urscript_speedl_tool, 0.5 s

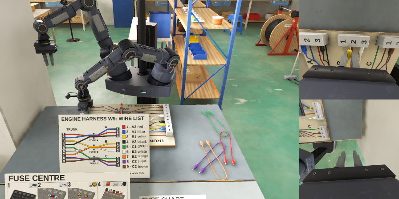R -621 547 1321, 0 100 0, -100 0 -1, 23. L -377 802 1113, 0 100 0, 4 0 100, 11. Base. Camera 878, 0 52 85, 100 0 0

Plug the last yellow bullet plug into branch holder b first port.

speedl(in_tool([0.000, 0.000, 0.000, 0.00, 0.00, 0.00]), a=5) # right
rq_move(201) # right
speedl(in_tool([-0.016, -0.027, 0.053, -0.01, 0.00, -0.08]), a=5) # left
rq_move(255) # left
set_base([0.000, 0.000, 0.000])
